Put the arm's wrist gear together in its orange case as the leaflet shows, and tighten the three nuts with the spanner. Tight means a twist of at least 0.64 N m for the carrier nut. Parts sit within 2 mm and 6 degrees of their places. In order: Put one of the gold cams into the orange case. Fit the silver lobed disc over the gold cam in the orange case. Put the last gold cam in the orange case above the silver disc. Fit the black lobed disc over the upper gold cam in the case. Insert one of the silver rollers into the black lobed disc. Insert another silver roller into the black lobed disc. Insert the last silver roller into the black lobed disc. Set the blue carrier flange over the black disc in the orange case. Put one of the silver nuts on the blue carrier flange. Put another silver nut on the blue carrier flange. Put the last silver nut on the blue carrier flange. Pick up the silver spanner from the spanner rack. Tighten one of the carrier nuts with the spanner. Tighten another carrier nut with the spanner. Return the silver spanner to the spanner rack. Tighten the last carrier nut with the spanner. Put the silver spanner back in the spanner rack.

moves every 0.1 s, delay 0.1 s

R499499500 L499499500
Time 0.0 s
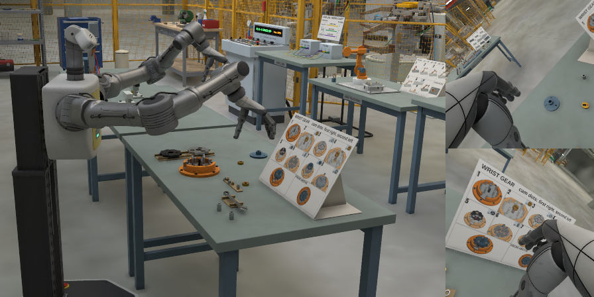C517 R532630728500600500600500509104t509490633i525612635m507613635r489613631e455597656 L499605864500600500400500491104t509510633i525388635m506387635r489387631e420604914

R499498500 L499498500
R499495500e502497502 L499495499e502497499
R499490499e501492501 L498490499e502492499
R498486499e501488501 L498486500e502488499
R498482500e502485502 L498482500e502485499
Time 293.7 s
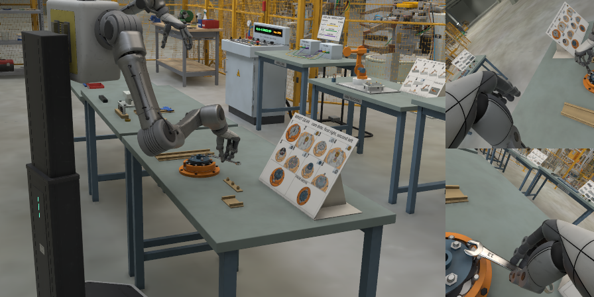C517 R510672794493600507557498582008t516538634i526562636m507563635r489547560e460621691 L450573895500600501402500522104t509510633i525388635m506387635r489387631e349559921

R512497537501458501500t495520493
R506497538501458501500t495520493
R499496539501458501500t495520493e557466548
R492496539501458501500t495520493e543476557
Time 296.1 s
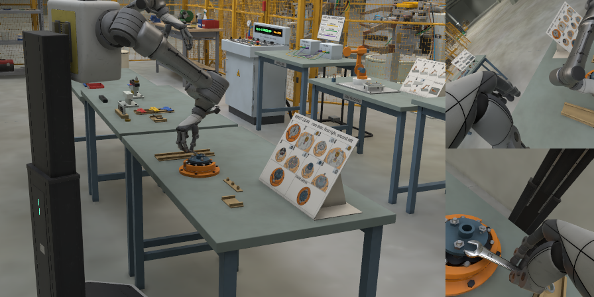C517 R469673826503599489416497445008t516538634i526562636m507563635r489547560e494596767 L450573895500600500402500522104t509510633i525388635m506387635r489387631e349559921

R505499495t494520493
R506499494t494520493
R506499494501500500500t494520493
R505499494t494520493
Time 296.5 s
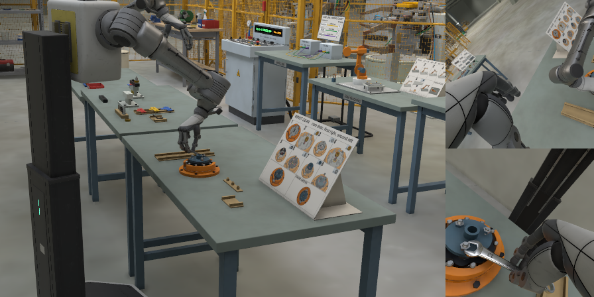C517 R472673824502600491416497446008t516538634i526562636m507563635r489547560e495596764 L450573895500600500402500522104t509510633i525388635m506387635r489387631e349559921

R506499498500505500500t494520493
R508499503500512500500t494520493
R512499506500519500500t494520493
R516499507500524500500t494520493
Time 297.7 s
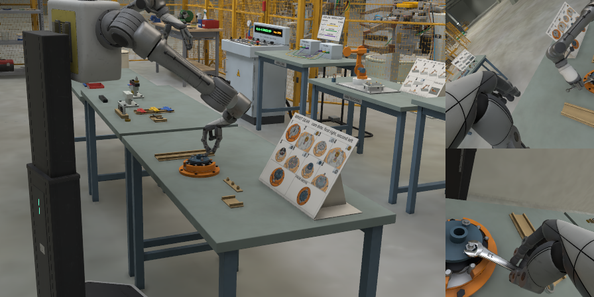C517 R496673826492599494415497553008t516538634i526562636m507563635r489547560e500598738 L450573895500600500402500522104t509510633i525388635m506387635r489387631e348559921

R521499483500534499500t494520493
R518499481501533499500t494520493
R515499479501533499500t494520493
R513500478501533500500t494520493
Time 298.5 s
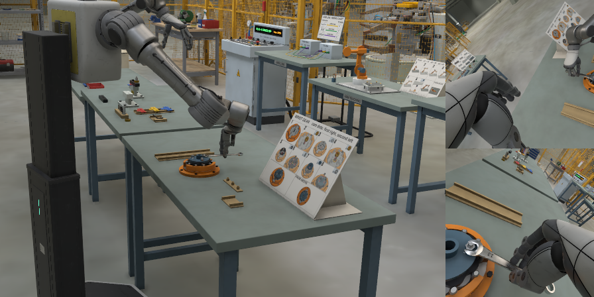C517 R508673809491600503498497600008t516538634i526562636m507563635r489547560e488605701 L451573895500600500402500522104t509510633i525388635m506387635r489387631e349559921

R497501474500533500500t494520493
R493500474500534499500t494520493e442536481
R490500475500534499500t494520493e435538489
R488500477500533499500t494520493e433536497
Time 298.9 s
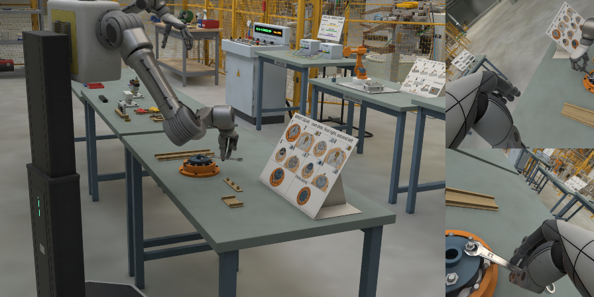C517 R506673798493599507547497588008t516538634i526562636m507563635r489547560e464619691 L451573895500600500402500522104t509510633i525388635m506387635r489387631e349559921

R486500479500532499500t494520493e435531505
R484499481499530499500t494520493
R485499485499526499500t494520493
R487500489499520499500t494520493
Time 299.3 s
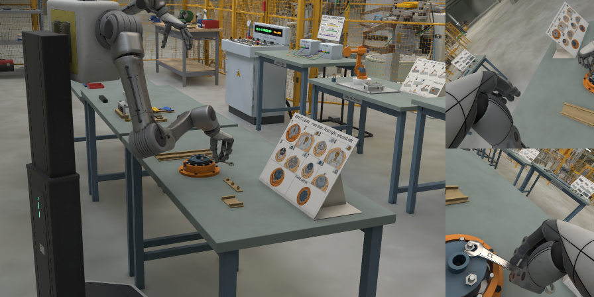C517 R501673790497599510580497560008t516538634i526562636m507563635r489547560e438630694 L450573895500600500402500522104t509510633i525388635m506387635r489387631e349559921

R494500493499511499500t494520493
R502500495t494520493
R508500494500499500500t494520493
R510498492500498500500t494520493i498490496
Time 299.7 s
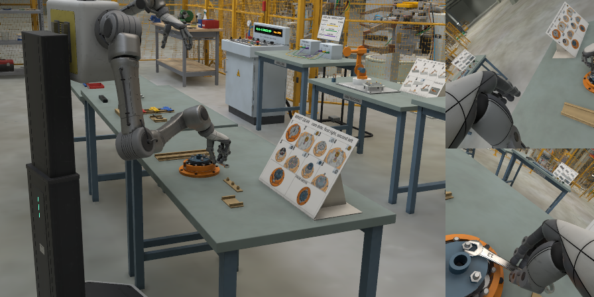C517 R501673787498600510585497552008t516538634i526562636m507563635r489547560e434631695 L450573895500600500402500522104t509510633i525388635m506387635r489387631e349559921

R513495497500492500500t494520493
R517491507500482500500t494520493
R520493520500470500500t494520493
R520496530500462500500t494520493
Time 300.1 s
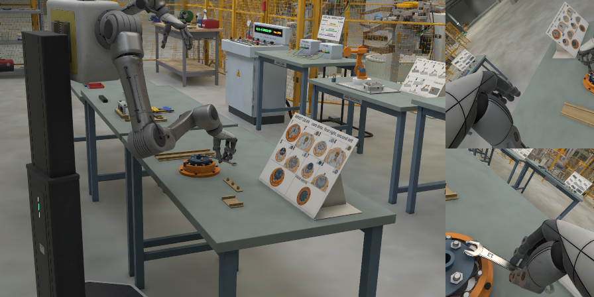C517 R508671791496600508569497572008t516538634i526562635m507563635r489547560e451625691 L450573895500600501402500522104t509510633i525388635m506387635r489387631e349559921

R517498535500458501500t494520493
R512498537501458501500t494520493
R505497538501458501500t494520493
R498496538501458501500t494520493e559463545
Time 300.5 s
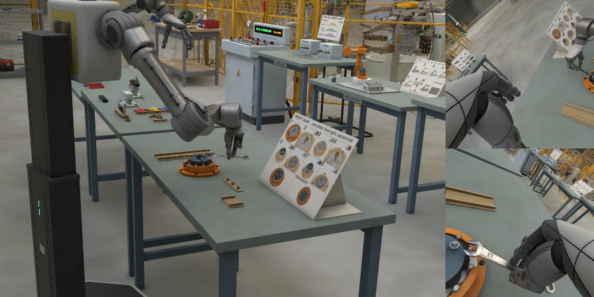C517 R513672807492600503514498599008t516538634i526562635m507563635r489547560e485607699 L451573895500600501402500522104t509510633i525388635m506387635r489387631e349559921

R492496538501458501500t494520493e545472554
R485496538501457501500t494520493e533481561
R479496536500457500500t494520493
R473497533500457501500t494520493
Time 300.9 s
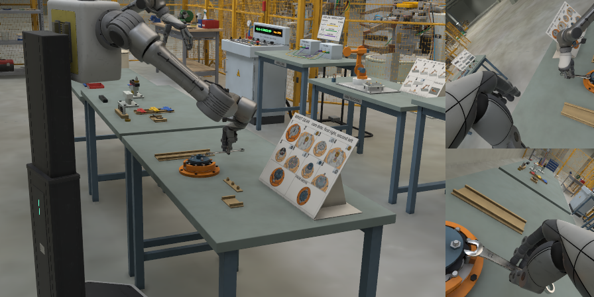C517 R508671822491600498453498588008t516538634i526562635m507563635r489547560e499599722 L451573895500600501402500522104t509510633i525388635m506387635r489387631e349559921

R468498528500457501500t494520493
R464498522500457501500t494520493
R461497516500457500500t494520493
R459497510500457500500t494520493
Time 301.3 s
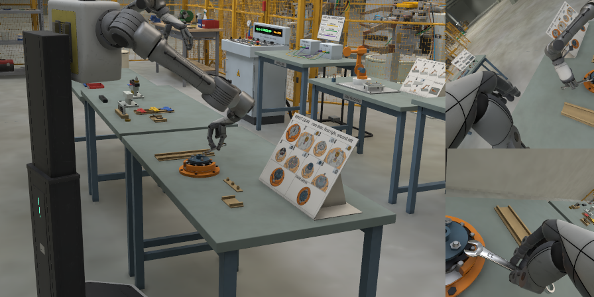C517 R494671832494600494410497543008t516538634i526562635m507563635r489547560e500597747 L451573895500600501402500522104t509510633i525388635m506387635r489387631e349559921

R458498504499457500500t494520493
R458499498499457500500t494520493
R461500492499459500500t494520493
R465501487499462500500t494520493e491497526
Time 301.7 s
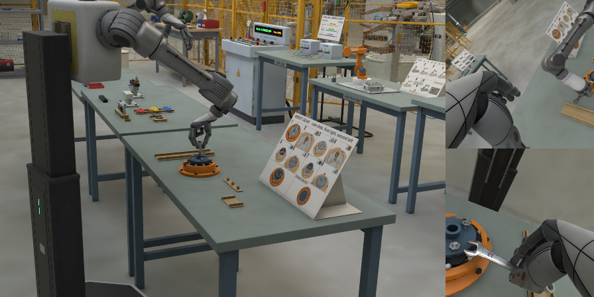C517 R477671832499600491402498482008t516538634i526562635m507563635r489547560e496596762 L450573895500600500402500522104t509510633i525388635m506387635r489387631e349559921

R473502484499468500500t494520493e494497518
R482503482499474501500t494520493
R491503486499484501500t494520493
R497501494t494520493
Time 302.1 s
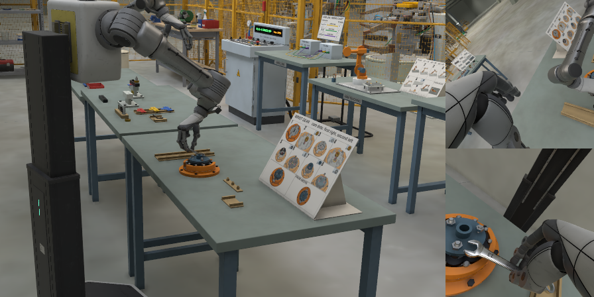C517 R469673826502600491415497447008t516538634i526562635m507563635r489547560e495595766 L450573895500600500402500522104t509510633i525388635m506387635r489387631e349559921

Rt494520493
R499499499500499500500t494520493
Rt494520493
Rt494520493
